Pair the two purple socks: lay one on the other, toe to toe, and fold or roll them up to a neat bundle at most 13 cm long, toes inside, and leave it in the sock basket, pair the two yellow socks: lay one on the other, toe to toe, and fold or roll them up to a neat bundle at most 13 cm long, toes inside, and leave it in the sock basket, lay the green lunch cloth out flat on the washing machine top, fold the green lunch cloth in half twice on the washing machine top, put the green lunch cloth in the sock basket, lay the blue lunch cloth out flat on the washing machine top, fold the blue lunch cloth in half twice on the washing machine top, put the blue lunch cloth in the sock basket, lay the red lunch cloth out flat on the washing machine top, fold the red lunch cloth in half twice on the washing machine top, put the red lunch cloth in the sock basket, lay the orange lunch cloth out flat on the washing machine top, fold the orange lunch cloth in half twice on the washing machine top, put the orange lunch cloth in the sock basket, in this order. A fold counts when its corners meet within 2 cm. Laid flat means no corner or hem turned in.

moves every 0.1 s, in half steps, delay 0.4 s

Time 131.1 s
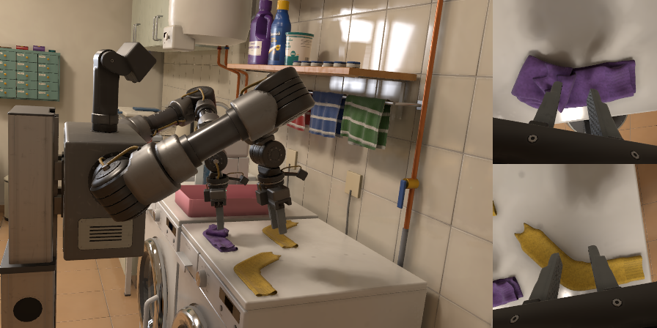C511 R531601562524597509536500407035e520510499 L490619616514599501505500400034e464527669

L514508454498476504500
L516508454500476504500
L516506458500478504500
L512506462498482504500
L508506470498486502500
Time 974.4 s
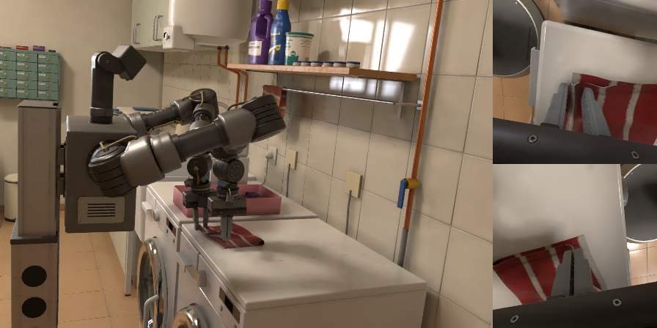C511 R495625603504600502406504465002e512526552 L474631640509600503593491534019e465530690

L500500500500500498495
L498498500500500496490
L496498498500500500490
L494498498
L494498498498500504497
L494498498498500504500
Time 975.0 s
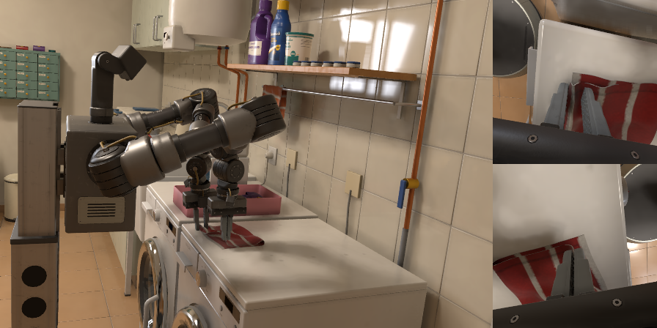C511 R495625603504600502406504465002e512526552 L474631640511599504593488534019e465530689

L494500498498500506500
L492500498
L496500498
L498500498500500502500
hold
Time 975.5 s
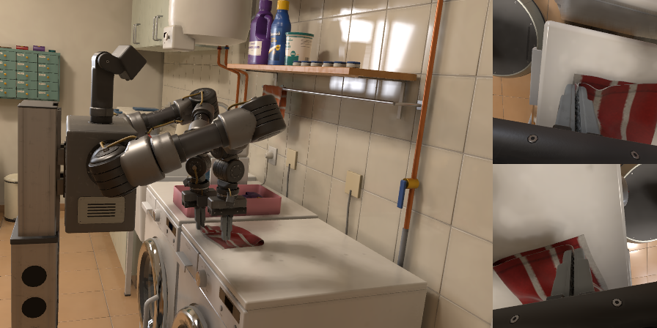C511 R495625603504600502406504465002e512526552 L472630639508600503594492534003e465530690

hold
hold
R502496500 L502496502
R502492502 L504490502
R504486502500500498500 L508480504500500498500
R506480502500500496500 L510472506
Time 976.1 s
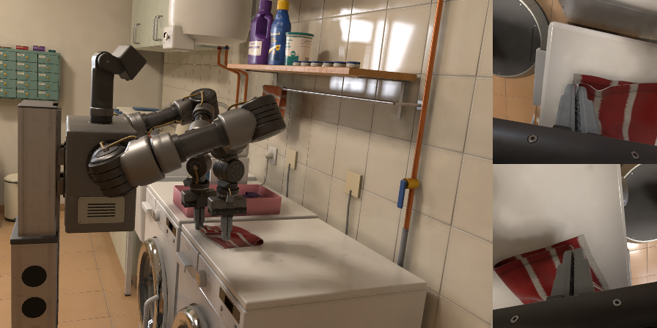C511 R495625603504600502406504465002e512526552 L472630639506600503594493534003e465530690

R508474504502500496500 L512466508
R510472504502500496500 L514464508
R512472504502500496500 L518462508500500498500e480464504
R514472504502500496500 L520462508e480466504
R514472504502500496500 L520462510502500498500e482472506
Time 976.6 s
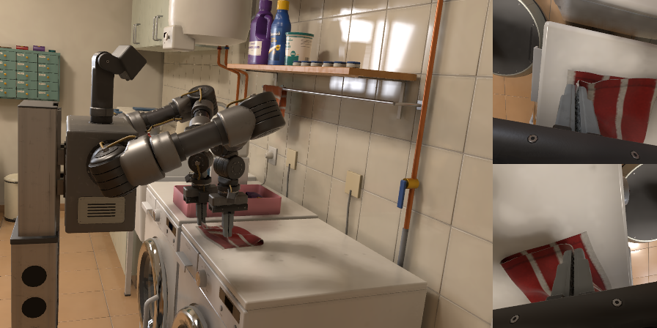C511 R496621604506600502406506465002e511523551 L474625640507600503594493534003e463526692

R516470506500500496500 L522462512502500498500e484478506
R520468508500500496500 L526462512502500496500
R524464510502500496500 L530460514
R526466510502500496500e486476494 L532460516502500496500
R528466510502500496500 L536462516502500496500
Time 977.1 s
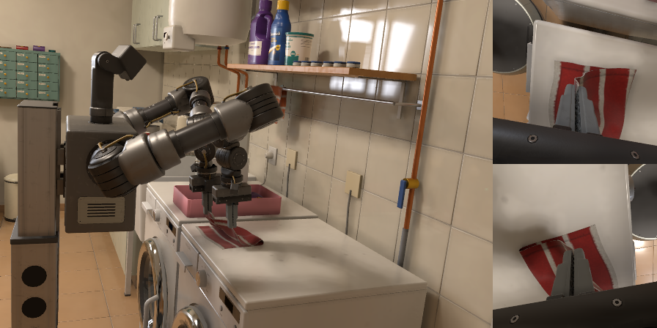C511 R500614605509600504407510465002e509518549 L479616643508600503594491534003e458519693

R530470510500500496500 L538466516502500496500
R532474512502500496500 L538472518502500496500
R536480514 L540478518502500496500
R540484514502502496500 L542484518500500496500
R544484516 L546486520500500496500
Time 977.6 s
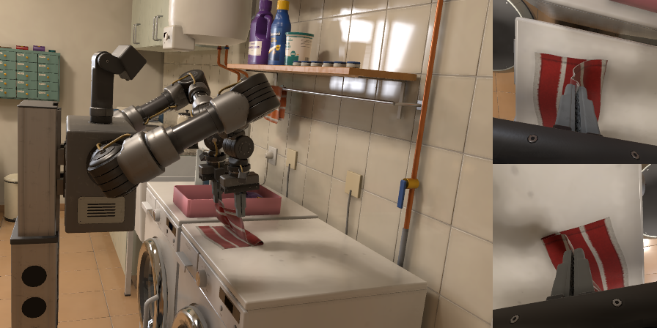C511 R506606607512599505407512465002e507514548 L486607646511599504593488534003e455514694

R548486518500500496500 L548488520502500496500
R550488520500500496500 L548488520e502496490
R550490518 L548492520e504496490
R546492518502500496500 L546492518500500496500
R544496516 L542496518
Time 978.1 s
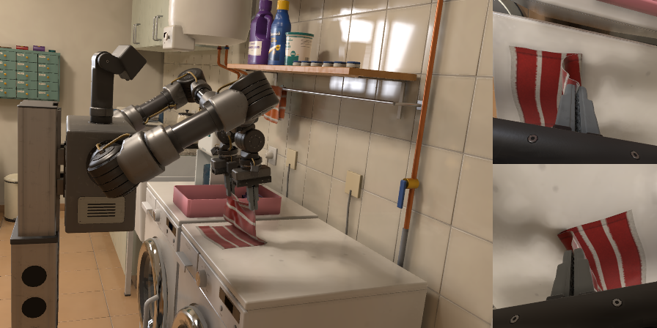C511 R516601611514599506407515466002e506512548 L497602651514599505593485534003e454513695

R542502516 L540504516
R542508516 L540512518
R542520516e502516524 L540524516
R544528516 L540532516
R542532516 L540538516
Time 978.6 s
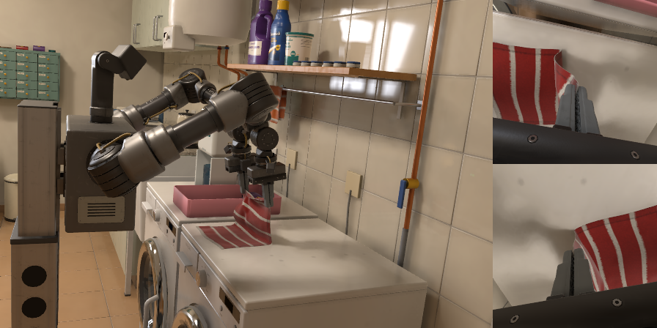C511 R529599615516598506408517466002e506514553 L510600656516599506592483534003e455514693

R540532514 L538538516
R534534512 L534538512
R528530512 L528536510
R520524508 L520526508
R512514506 L512518506
